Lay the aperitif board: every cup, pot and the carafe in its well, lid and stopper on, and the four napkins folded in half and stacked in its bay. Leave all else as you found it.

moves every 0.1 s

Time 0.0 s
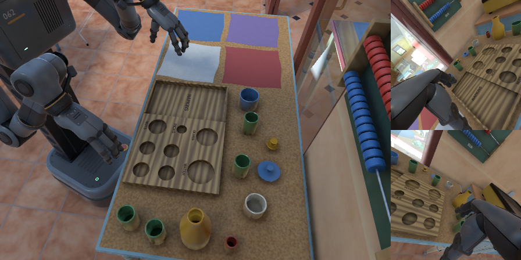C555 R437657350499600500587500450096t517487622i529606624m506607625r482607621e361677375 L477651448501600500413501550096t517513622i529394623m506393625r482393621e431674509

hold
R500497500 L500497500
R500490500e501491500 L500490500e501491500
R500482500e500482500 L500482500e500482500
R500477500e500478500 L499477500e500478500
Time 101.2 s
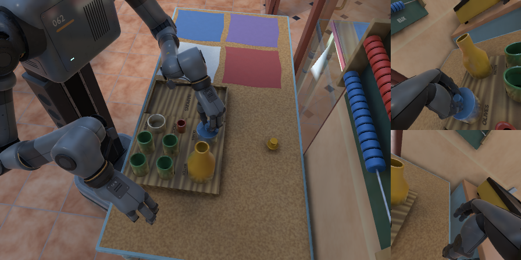C555 R465667309500600500584500445071t517503624i527589624m506591625r487540567e370664344 L514685387501600495436504577010t517467623i525438624m506444624r486457556e470664490

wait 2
L500503501
L500501501
L500499500
L500497500
hold
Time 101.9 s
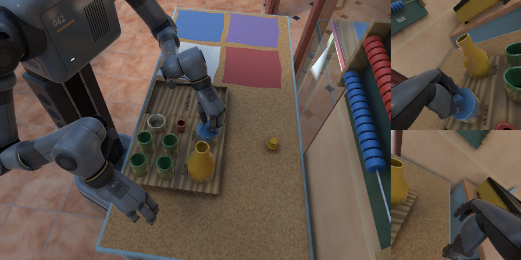C555 R466668309500600500584500445071t517503624i527590624m506591625r487540567e370664344 L514685387500600496436503577010t517467623i525438624m506444624r486457556e471664490

L500497500
hold
L500498500
hold
hold
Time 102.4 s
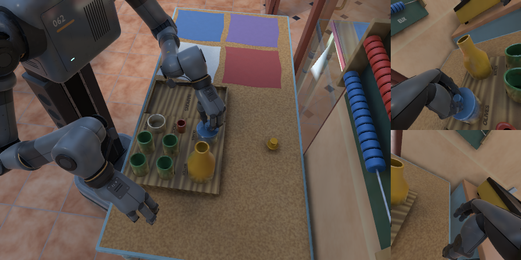C555 R466668309500600500584500445071t517503624i527590624m506591625r487540567e370664344 L514684387500600495436504577010t517467623i525438624m506444624r486457556e471663489

L500498500
L500496500
hold
L500498500m500503499
L500501500
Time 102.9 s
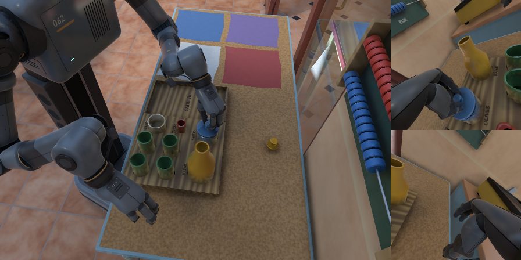C555 R466668309500600500584500445071t517503624i527590624m506591625r487540567e370664344 L514683387500600495436504577010t517467623i525438624m506444624r486457556e471663489

L499503500
L499505501
L500505501
L500506500
L500506500
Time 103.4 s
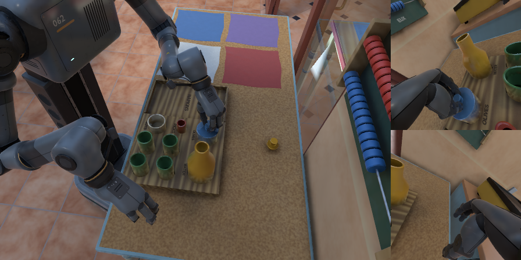C555 R466668309500600500584500445071t517503624i527590624m506591625r487540567e370664344 L514685387500600495436504577010t517467623i525438624m506444624r486457556e470664490

L500506500
L500508500
L500509500
L500510500
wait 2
L500507500
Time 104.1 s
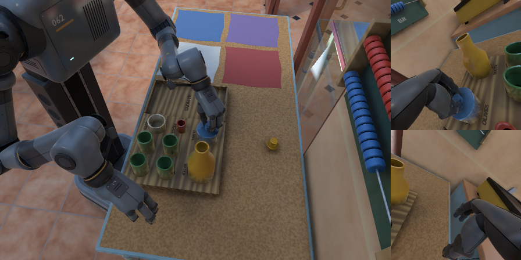C555 R465667309500600500584499445071t517503624i527590624m506591625r487540567e370664344 L514685387501600495436505577010t516467623i525438624m506444624r486457556e470664490

L500504501
L500501501
L500499500
L500497500
L500496500
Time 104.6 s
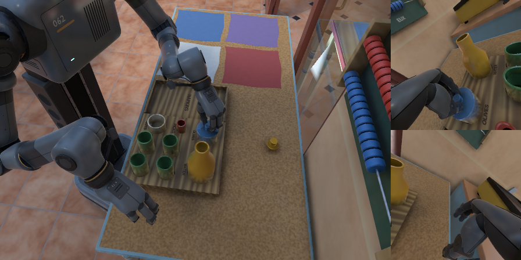C555 R466668309500600500584500445071t517503624i527590624m506591625r487540567e370664344 L514685387500600496436503577010t517467623i525438624m506444624r486457556e470664490

hold
hold
L500499500
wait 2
L500501500
L500503500
